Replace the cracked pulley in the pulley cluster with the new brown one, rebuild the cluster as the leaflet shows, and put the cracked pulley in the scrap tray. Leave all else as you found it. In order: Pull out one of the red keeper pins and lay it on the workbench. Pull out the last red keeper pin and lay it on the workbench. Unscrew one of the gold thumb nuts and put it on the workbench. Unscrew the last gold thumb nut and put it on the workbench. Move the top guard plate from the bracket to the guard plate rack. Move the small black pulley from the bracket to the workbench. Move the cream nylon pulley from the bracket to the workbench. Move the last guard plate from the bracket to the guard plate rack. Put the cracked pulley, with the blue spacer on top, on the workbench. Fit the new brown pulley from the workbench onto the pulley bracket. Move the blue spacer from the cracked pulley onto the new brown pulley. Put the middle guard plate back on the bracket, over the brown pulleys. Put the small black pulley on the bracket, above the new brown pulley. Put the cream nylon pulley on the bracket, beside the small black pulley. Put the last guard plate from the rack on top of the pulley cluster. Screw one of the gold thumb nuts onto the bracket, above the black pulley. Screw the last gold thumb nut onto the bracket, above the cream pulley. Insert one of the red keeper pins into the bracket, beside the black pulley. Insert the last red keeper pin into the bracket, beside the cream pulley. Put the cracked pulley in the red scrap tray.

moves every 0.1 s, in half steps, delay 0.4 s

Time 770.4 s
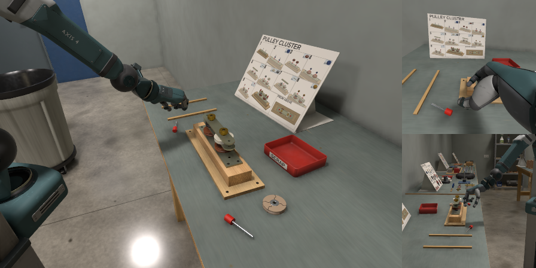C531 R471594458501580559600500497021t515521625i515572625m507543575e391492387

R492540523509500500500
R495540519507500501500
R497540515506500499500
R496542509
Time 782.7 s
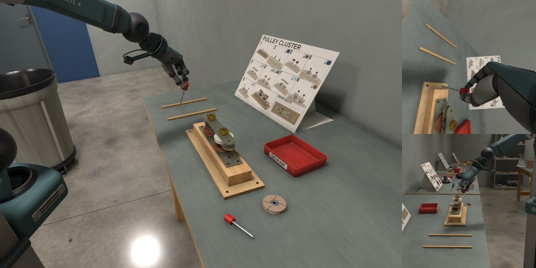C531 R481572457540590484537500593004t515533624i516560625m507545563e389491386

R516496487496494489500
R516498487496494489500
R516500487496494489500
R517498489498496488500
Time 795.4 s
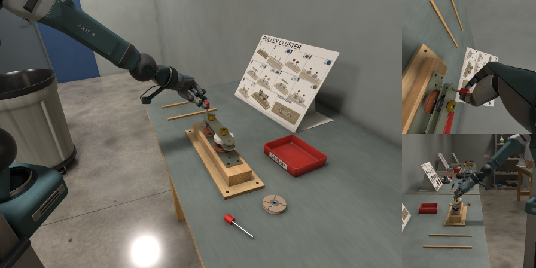C531 R497586447569570484526497597005t515533624i516559625m507545563e397494389

hold
R498504501499500503500
hold
hold
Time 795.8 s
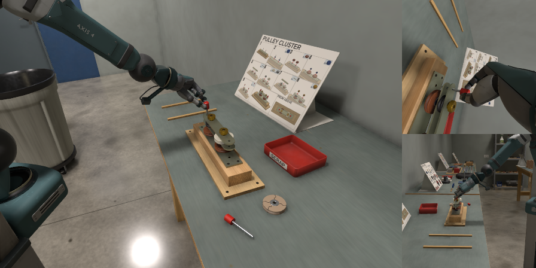C531 R496586446569570484525497597004t515533624i516559625m507545563e397494389

hold
hold
hold
hold
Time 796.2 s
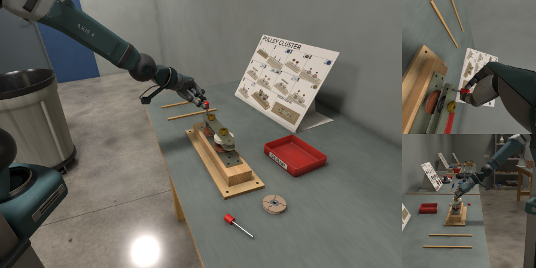C531 R496586447569571484526497597004t515533624i516559625m507545563e397494389

hold
hold
R500506500500500500500
hold
hold
R500504500
hold
R500506500
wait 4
R502504499
hold
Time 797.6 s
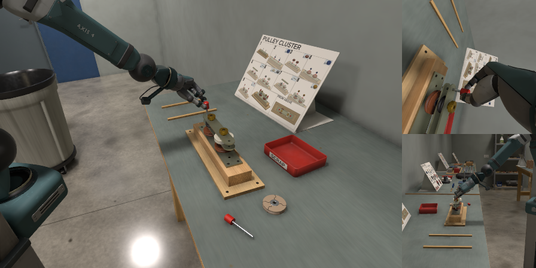C531 R496587447569571484526497597004t515533624i516559625m507545563e397494389

R501506502
R501506502
Rt505514496i502487496
hold
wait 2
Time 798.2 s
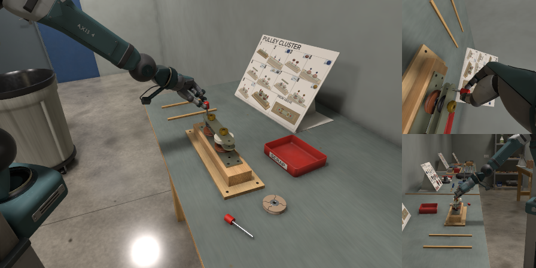C531 R496587447569571484526497597004t515533624i516559625m507545563e397494389

hold
R502504499
hold
hold
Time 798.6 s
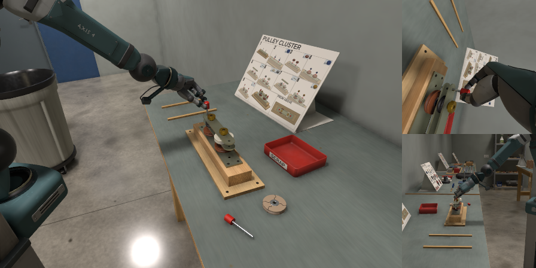C531 R497587447569571484526497597004t515533624i516559625m507545563e397494389

hold
R500506500t505517494i503483493
Rt505518494i503482493
R500508500t505519494i503481493
hold
R500510500
R500512500
R500512500
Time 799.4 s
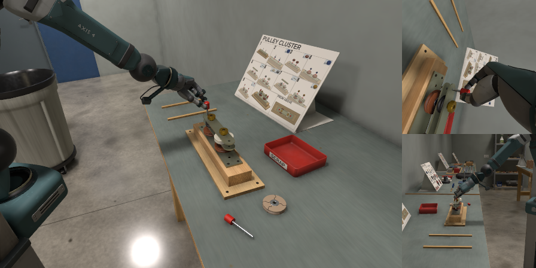C531 R497587447569571484526497597004t515533624i516559625m507545563e397494389

R500512500
R500514500
R500514500
R500514500
R500514500
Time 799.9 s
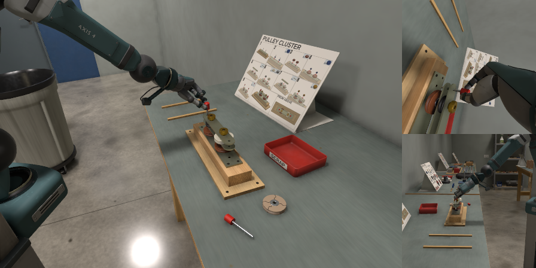C531 R497587447569571484526497597004t515533624i516559625m507545563e397494389

R500514500
R502514499
R502514499
R502514499
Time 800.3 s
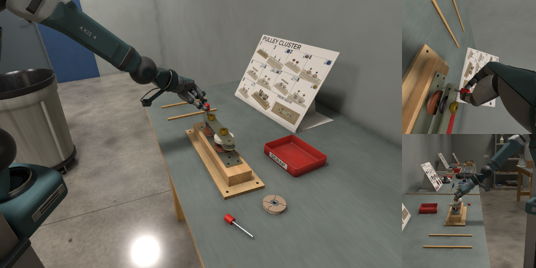C531 R497588447569571484526497597004t515533624i516559625m507545563e398494389

R500514500
hold
hold
hold
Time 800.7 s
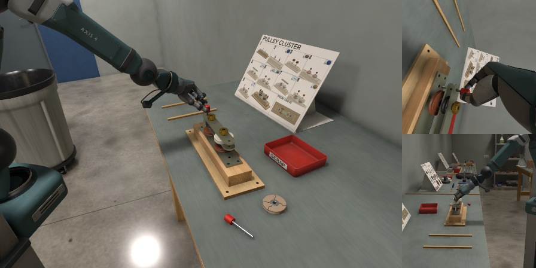C531 R497590446569570484526497597004t515533624i516559625m507545563e399494390

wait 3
R500510500
R500512500
R500512500
R500512500
R500514500
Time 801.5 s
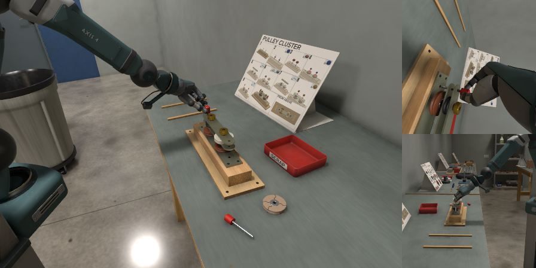C531 R497590446569570484526497597004t515533624i516559625m507545563e399495390

R500514500
R500512500
R500512500
R500512500
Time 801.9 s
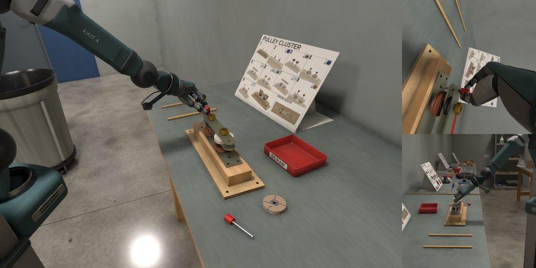C531 R497591447569570484526497597004t515533624i516559625m507545563e399495390

R500512500
hold
R498510501
R500510500
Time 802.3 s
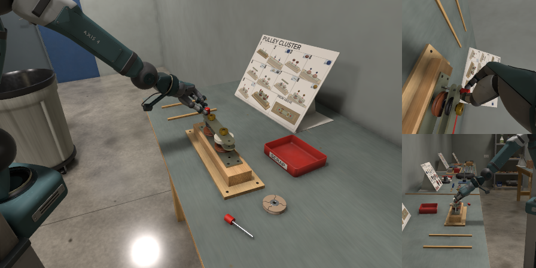C531 R497592447569570484526497597004t515533624i516559625m507545563e400495391

R500510500
R500510500
R500512500
R500512500
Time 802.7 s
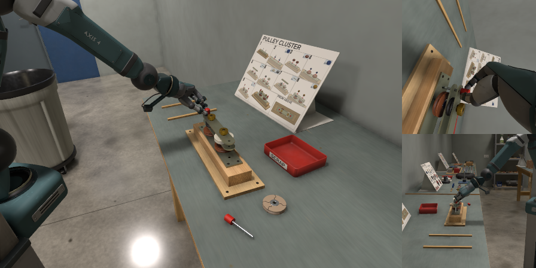C531 R497593447569570484526497597004t515533624i516559625m507545563e400495391

hold
R500512500
hold
hold
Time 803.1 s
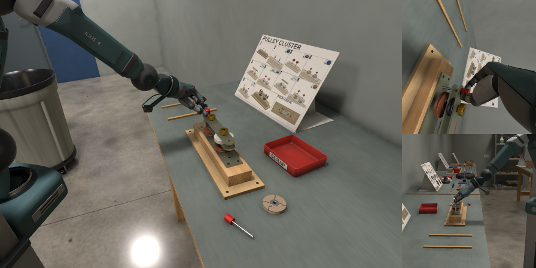C531 R497593447569570484526497597004t515533624i516559625m507545563e401495391

R500510500
R500508500499500503500
R500506500
hold
R500504500
hold
R500504500
